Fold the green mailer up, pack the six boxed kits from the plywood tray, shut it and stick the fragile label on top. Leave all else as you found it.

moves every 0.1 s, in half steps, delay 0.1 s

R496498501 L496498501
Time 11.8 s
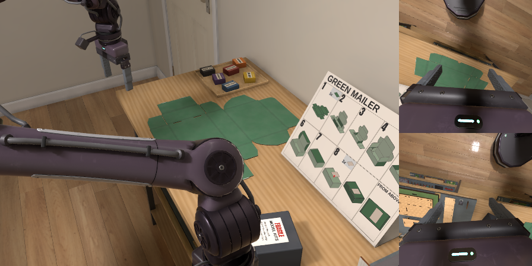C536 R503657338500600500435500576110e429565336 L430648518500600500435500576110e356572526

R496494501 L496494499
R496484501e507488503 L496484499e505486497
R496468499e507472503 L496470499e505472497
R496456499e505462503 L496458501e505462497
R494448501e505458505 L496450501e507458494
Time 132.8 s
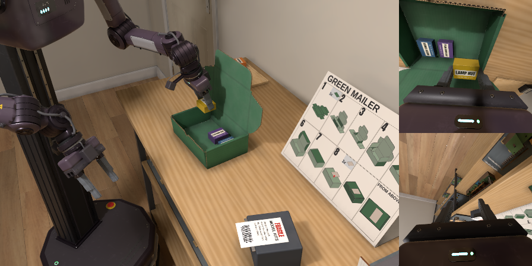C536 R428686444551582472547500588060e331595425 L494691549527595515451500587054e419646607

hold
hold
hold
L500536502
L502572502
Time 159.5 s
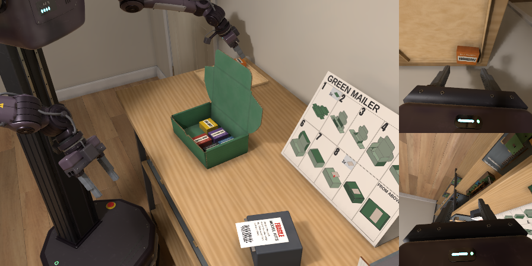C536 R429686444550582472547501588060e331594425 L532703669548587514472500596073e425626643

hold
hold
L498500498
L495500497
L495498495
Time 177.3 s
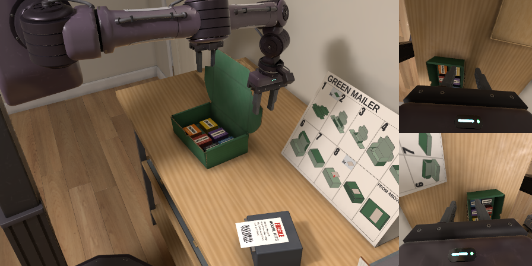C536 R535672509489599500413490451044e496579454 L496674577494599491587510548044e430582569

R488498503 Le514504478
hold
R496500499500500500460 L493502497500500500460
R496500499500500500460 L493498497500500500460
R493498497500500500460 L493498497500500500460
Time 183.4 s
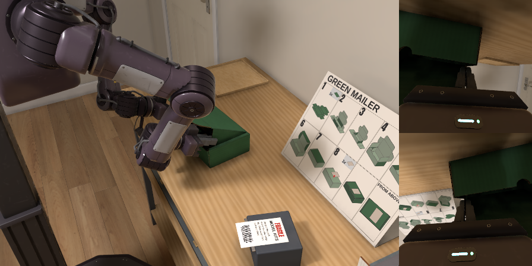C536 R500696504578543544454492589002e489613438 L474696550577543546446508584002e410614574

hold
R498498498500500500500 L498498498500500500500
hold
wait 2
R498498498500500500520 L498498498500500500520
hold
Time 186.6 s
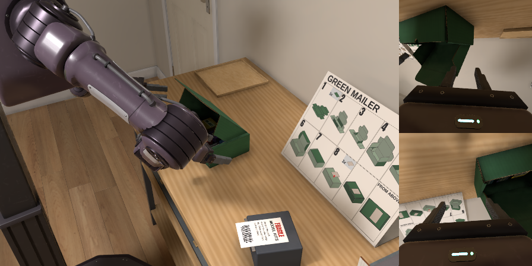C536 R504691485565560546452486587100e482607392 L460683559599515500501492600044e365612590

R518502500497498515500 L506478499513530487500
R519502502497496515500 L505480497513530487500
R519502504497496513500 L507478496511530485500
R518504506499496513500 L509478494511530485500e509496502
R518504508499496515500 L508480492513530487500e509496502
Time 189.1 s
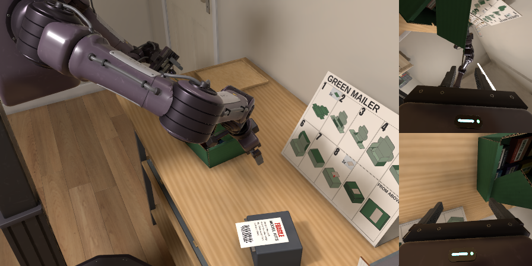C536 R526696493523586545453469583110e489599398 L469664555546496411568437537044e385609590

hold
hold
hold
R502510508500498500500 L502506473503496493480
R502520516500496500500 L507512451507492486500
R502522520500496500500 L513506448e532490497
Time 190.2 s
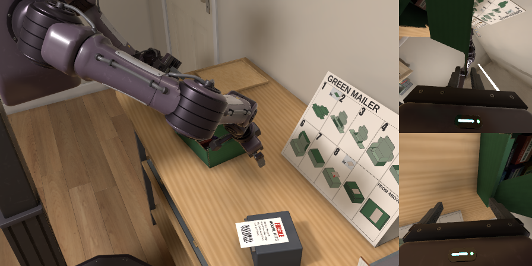C536 R527703497521586546451469581110e491602405 L473665545549496413562432538024e391606589

R498512498
R498512498 L500498498500500500476
R498514498
R500516498498500498500 L500500498502500498500
R500516498 L496504499509500486500
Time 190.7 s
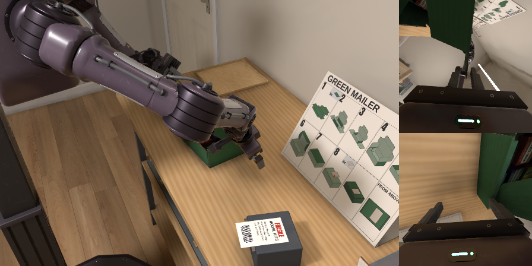C536 R527705498521585548451467580110e490603405 L472665544548496413562431537017e391606589

L491510498517500474500
L491514498520500469500e499508496
L493514497520500469500e498508498
L496514499519498467500e497510497
L496514499519498467500
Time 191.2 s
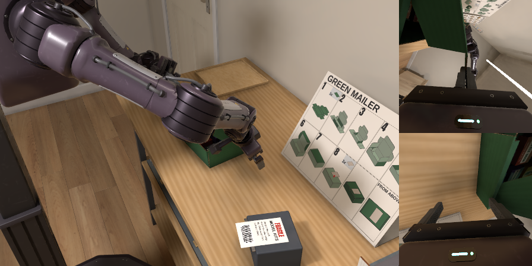C536 R527705498521585549450466580110e490604405 L470668543547498412543413525002e391607589

L496516499519498467500
L495516497519498467500
L497514497519498467500e499508496
L500512498521498467500
L500514498521498467500
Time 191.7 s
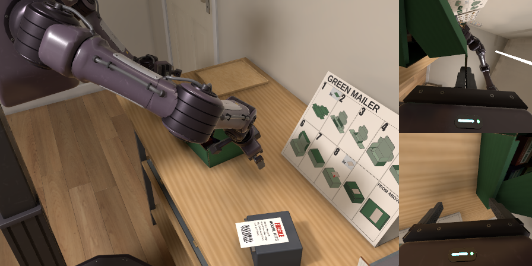C536 R527705498521585549450466580110e490604405 L469672542547500411514401508002e391610587

L498516498519498465500e496514491
L498518498519498467500e498516490
L498518498519498467500e502516489
L500518500519498467500e500516490
L500518500519498467500
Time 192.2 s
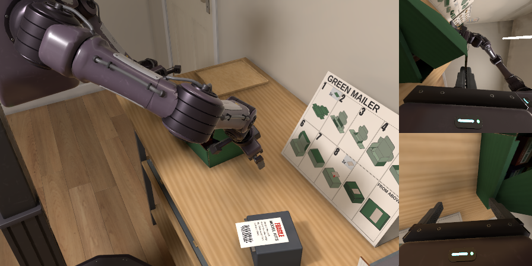C536 R527705498521585549450466580110e490604405 L468678542547502412480403487002e392614585

L500518500519498467500
L500518500519498467500e499518488
L500518500520498469500e499518488
L500518500520498469500e500520484
L498520500519498467500e498520484
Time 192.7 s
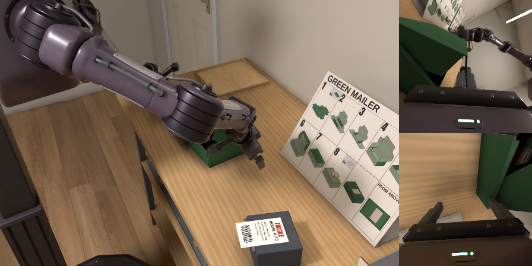C536 R527705498521585549450466580110e490604405 L468683542548503412452417470002e392618581

L500518500519500467500e498520484
L500516500519500467500
L502516502519500467500
L502514502519500467500e500518484
L502512502520500469500
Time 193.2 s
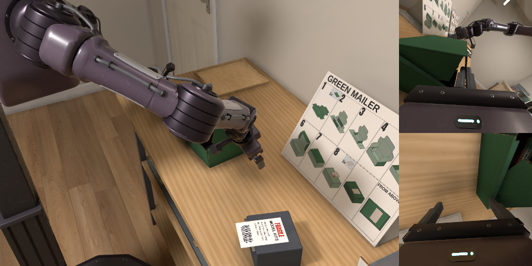C536 R527705498521585549450466580110e490604405 L468688542549504413432440459002e392623577

L502514502522500468500
L500516502521500467500
L500520502521500467500
L498524500520500469500
L496520501516500478500
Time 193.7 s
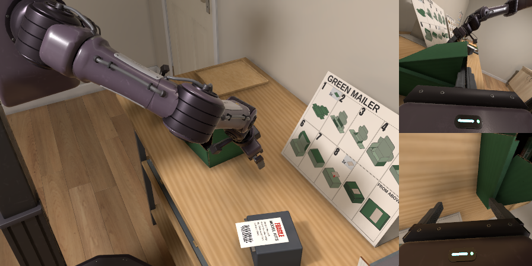C536 R527705498521585549450466580110e490604405 L470693543551505414418472450002e392629571

L496514501509500486500
L498512500508500490500
L498512500506500490500
hold
L498502500503500497500
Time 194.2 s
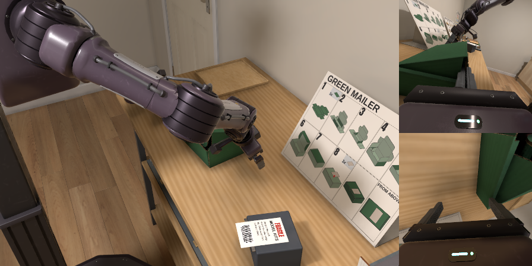C536 R527705498521585549450466580110e490604405 L469697543552505414416485448002e392633565

L498500500
hold
hold
L498500498499500504500
L495500497494500512515
L493502495493502514509
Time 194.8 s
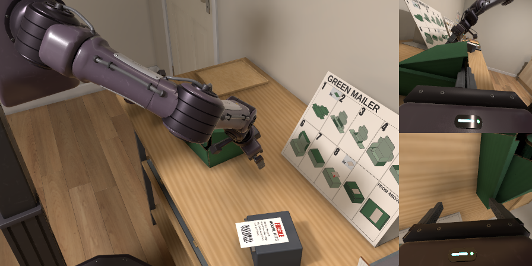C536 R527705498521585549450466580110e490604405 L469697542552505415416482448002e392633566

L491502496493502514500
L491502496496500509500
hold
L500504500498500502500
L498502498
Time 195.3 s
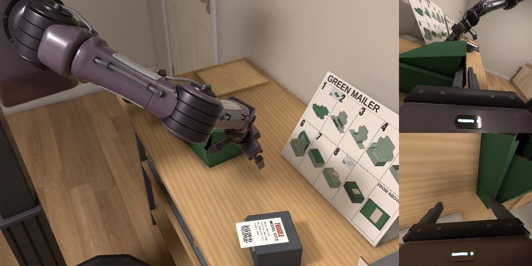C536 R527705498521585549450466580110e490604405 L468696542551505414417475449010e392632567

L492500510
L484500522
L479500527
L481496527502500502500
L488488521508500500500
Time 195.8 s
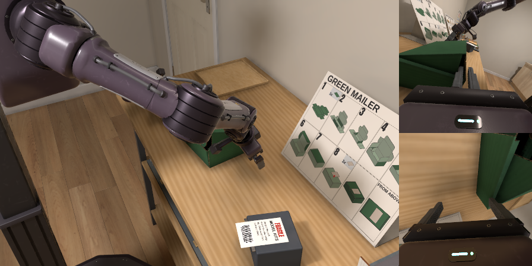C536 R527705498521585549450466580110e490604405 L465696546551505414418474450011e389631569

L499478513516502498500
L503474505518504496500e528452541
L505476503516502496500e533438546
L503480505516500498500e529422555
L501480506516502498500e511414559
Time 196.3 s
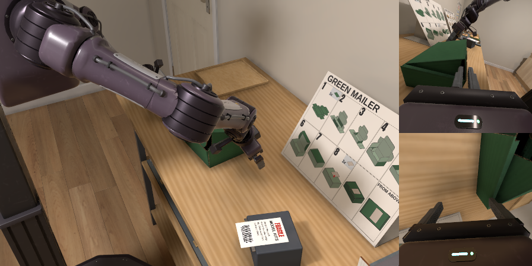C536 R527705498521585549450466580110e490604405 L465691549550517415417483448011e396616581

L500480502516504498500e501420551
L506472501522502497500e496408548
L512462499530502497500e485392551
L524464480528504498500e491414533
L541476454518504498500e510458508
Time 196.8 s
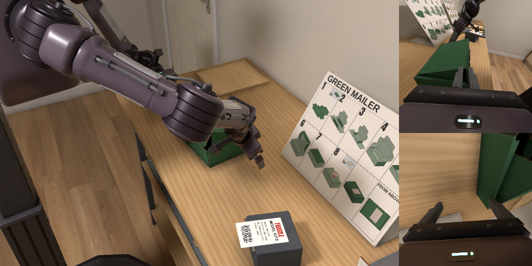C536 R527705498521585549450466580110e490604405 L468683550550533420416497446011e394591594

L544498449508504500500e521502491
L533520456e513530487
L516534470e503540487
L501540485e499544486
L495544495e495542487
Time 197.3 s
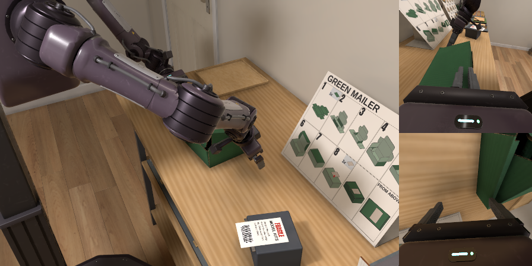C536 R527705498521585549450466580110e490604405 L476686539548537421414500448011e396597592

L496544501e495542485
L497538503502498500500e497536486
L496530501e497528488
L496526499
L498522498
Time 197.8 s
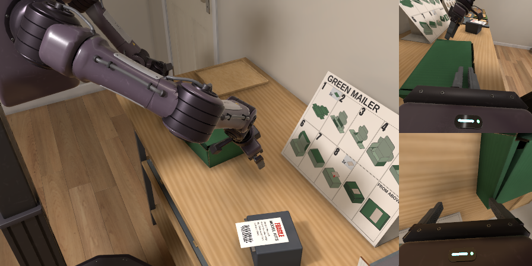C536 R527705498521585549450466580110e490604405 L475697539548537421415500448011e395605588

L498514498
hold
L498504500
hold
hold
R497488495 L500484502505500503500
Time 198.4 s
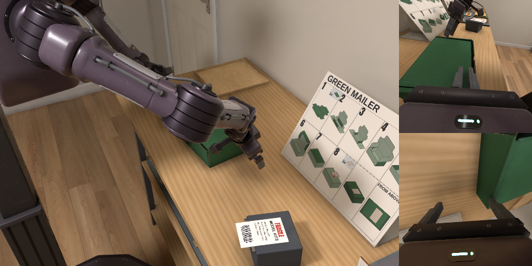C536 R527705498521585549450466580110e490604405 L475698538549537421415501448011e395607588

R498462490 L503466503510500508489
R502440473495500495500 L506466509517500511500e499446523
R503434448494498493460 L503480514526500515500e502450518
R492450436491492486460 L501488514529500518500e509454512
R483474436486486476460 L501494514529500518500e513464505
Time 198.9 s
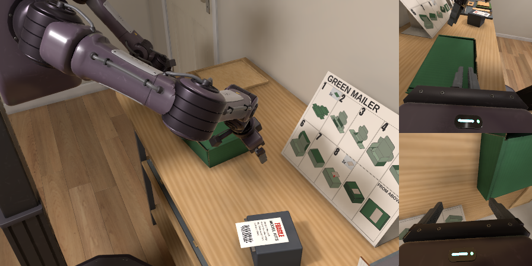C536 R528692490524586545448472581110e489595394 L477693541544554428415501448009e395593593

R482490438484484473500 L504496520529500518500e515468501
R487496441483484471460 L505496521529500518500e524472499
R486500446483484471460 L505498521529500518500e532472495
R483500444483484471460 L505498521531500518500e531476491
R483496442485484471460 L504494520531500518500e534482488
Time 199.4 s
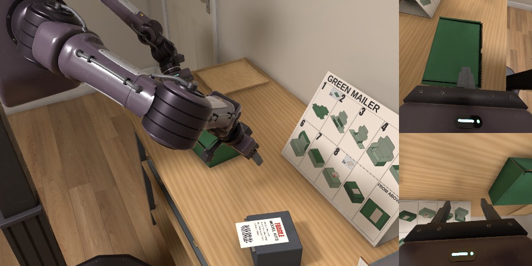C536 R523690474541584536432501574068e483591382 L478692547533578447415500447000e400585593

R483496442486484473500 L502494518529500518500
R482496440484484473500 L502492518529500518500
R482494440485484471500 L504492520529500518500
R482492440485484471500 L507494521529500518500
R483490442485484471500 L505500521528500516500
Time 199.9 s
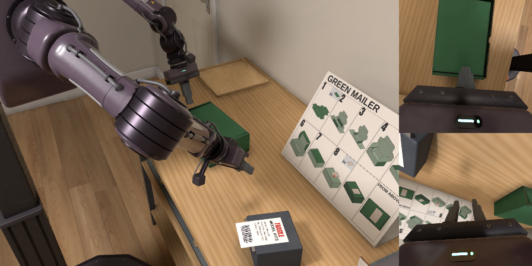C536 R519689457557576532426530560030e474587372 L480691552518594471415500447000e411578588

R486492446485484471500 L504516518522500514500
R485494450483484471500 L503532514514500509500
R485496450483484469500 L499534506
R484496448485484469500e500508502 L497526503
R484494446485484471500 L496518501
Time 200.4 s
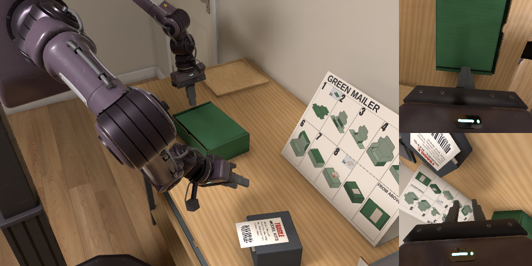C536 R516688443570564531429556544030e471586369 L482696556509598485415500447000e418579582

R482490447485484471500 L496512501
R481492445483484469500 L496514499
R484490446483484469500 L498514498
R484490448485484471500e487520497 L498518498
R483492451485484471500e482520492 L496524499
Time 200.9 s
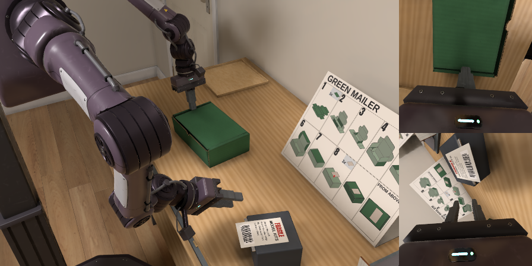C536 R511685426582546535445581520030e469590369 L481699556510598485415501447000e419582580

R482492449483484471500e482522494 L496528501
R483490453486484473500e485520495 Le501530496
R487494462489488478500e482518494 L496518501500500502500
R492498473490492482500e473516488 L496506501e493512504
R492498475490492484500e465512483 L496492501
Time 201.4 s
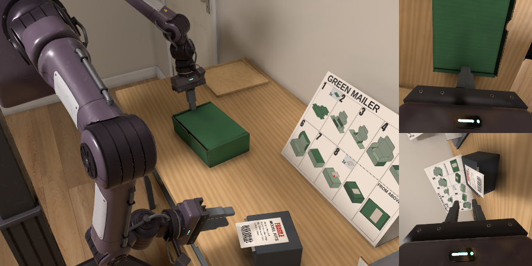C536 R506683414585531541464593504030e465594367 L481699556509599486415501448000e419583580

R490496476493492487500e468508485 L498476500497500497500
R490496484496496493500e482504492 L498458498490500492500
L500454498483500489500
R496498499 L504466499476500485500
L509480502471500482500
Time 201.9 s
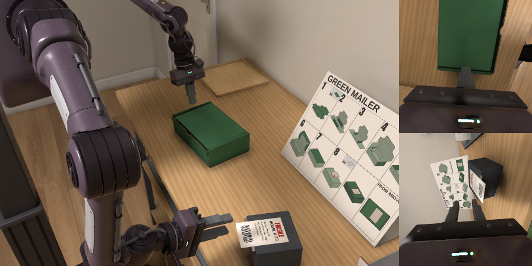C536 R505683409586526544473596497030e458596364 L482692556513597479415500448000e413580586

L509484504471500482500
L511482504471500482500
L507484503469500482500
L507482503469500482500
L507482503471500482500
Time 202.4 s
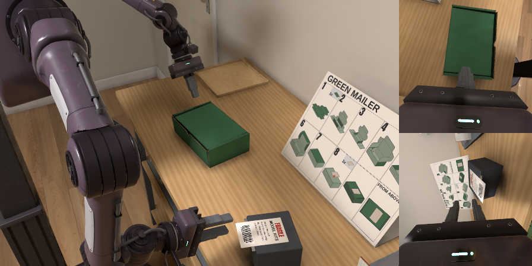C536 R505683409586526544473596497030e458596364 L485687556529584454415500447000e402584592

L507484503476500483500
L503492503485500489500
hold
hold
hold
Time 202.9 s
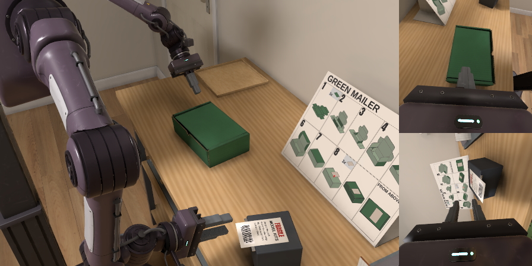C536 R505683409586526544473596497030e458596364 L487684557538571440415501447000e397589593

hold
hold
R495498503
L494498501
R496498501
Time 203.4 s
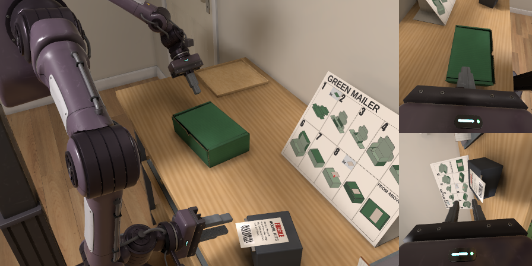C536 R505683409586526544473596497030e458596364 L487684557538571440415501447000e397589594

hold
L498500500
hold
R500516502501500494500e482528502
R503540503503500485500e457568510
R501554506502500481500e445590521
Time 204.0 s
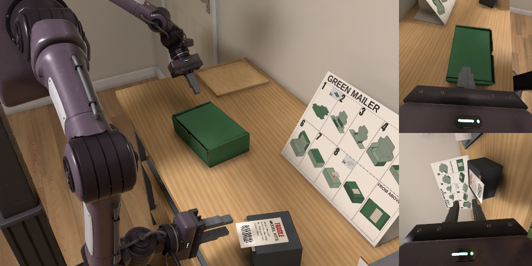C536 R506688410587521544478598498030e454603365 L487684557538571440415501447000e397588594

R504556509501500479500e443592531
R513544511501500485500e458572530
R522524514500500492500e476540522
R526510515e488520511
R524506517e493510504
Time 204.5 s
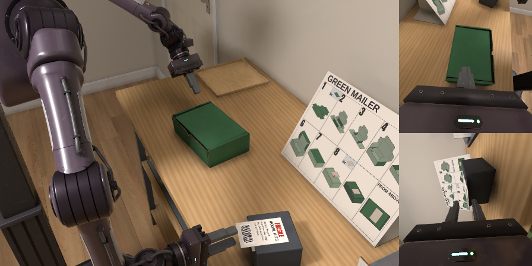C536 R510697412589510545490599499030e444619371 L487684557538571440415501447000e397588594

R515502511
hold
hold
R498498500500500500470
hold
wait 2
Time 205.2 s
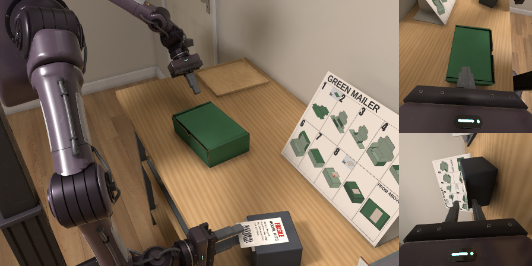C536 R513698414589510545489599499030e443620372 L487684557538571440415501447000e397589594

hold
hold
hold
R496490499
R494482499
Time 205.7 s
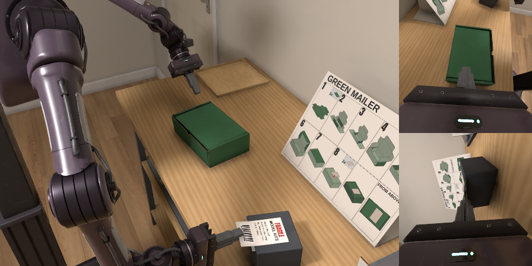C536 R513698414589510545489599499000e444619371 L487684557538571440415501447000e397589594

R487466499e495472477
R485444497e492454465
R489438513500494500500e503446467
R494442538500484500500e515450476
R499460566500476500500
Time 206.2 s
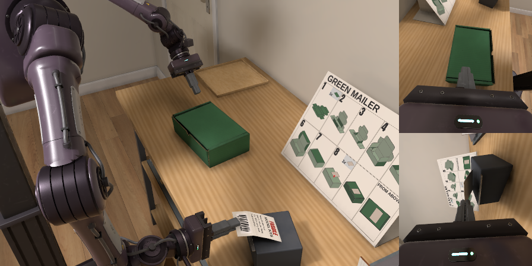C536 R511686416587510548489599498000e444607364 L486684557538571440415501447000e397589594

R501484586498468500500
R499494597498464500500
R498494599498462502500
R498492599498462502500
R498490599498462502500
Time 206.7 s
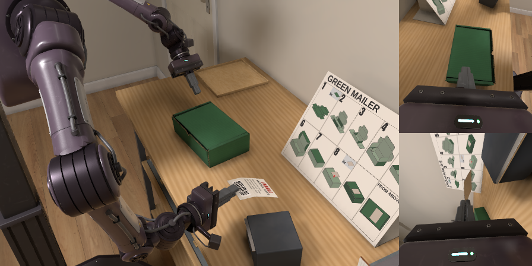C536 R511682441568512572489599493000e452604365 L487684557538571440415501447000e397588594

R502490598498462502500
R504492598498462502500
R502494598497464503500
R495494597497466503500
R490496599498472502500
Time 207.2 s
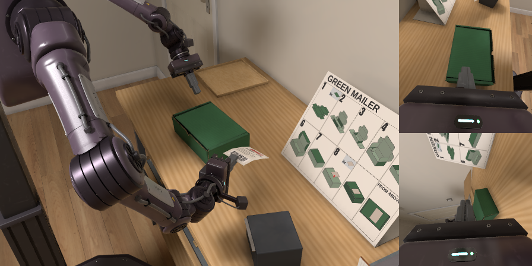C536 R512680466542514590490599489000e458606369 L487684557538571440415501447000e397588594

R485500598498480502500
R476504596498490502500
R470504593
R464504586498506500500
R460504579498514500500
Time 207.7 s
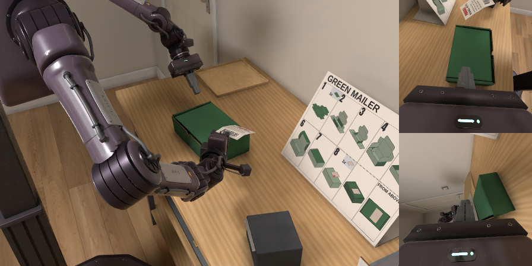C536 R507680495528515595490599487000e461618380 L487684557538571440415501447000e397588594

R457504571500522500500
R455506565500524500500
R457506565500526500500e469558552
R462504568500526500500e465560563
R463502572500526500500
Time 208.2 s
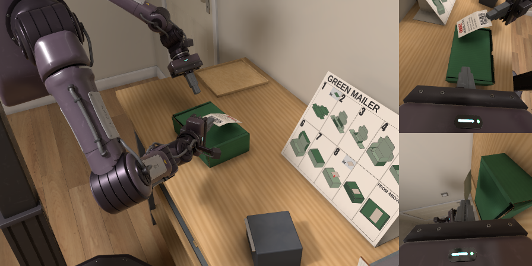C536 R495682515548516587487599489000e452634393 L486684557538571440415501447000e397588594

R459504573500526500500
R468502550500518500500
R486498518
R498498498500502500500
hold
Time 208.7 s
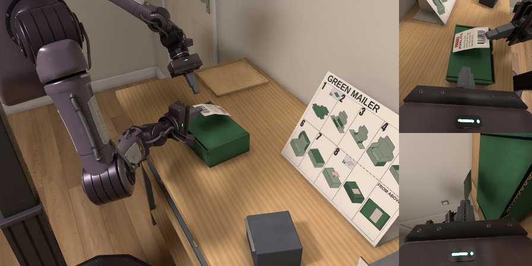C536 R488683529561516578486599491000e444642405 L486684557538571440415501447000e397588594

R501500496 L501498496
R497510497 L516504482
R493522495500502500500 L539510463
R492532492 L552514447500502500500
R493534487500504500500 L556512440
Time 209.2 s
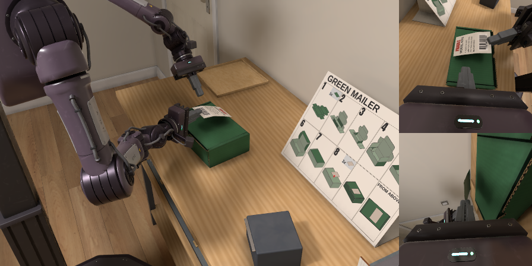C536 R488686528561516577486599491000e442643406 L492686552537571440415501448000e404591589

R493530489 L552514439500502500500
R495524495498500502500 L543518447
R493522497497500505500 L531526456
R495524497497500505500 L521530465502500500500
R495518497 L509528477
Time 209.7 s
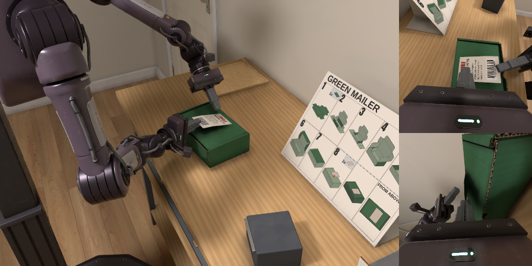C536 R487693526562518576484598490000e440644408 L504691539536571439414500449000e414597581

L502526491
L498524498
L498522500
L498514500
R498500500500500500514
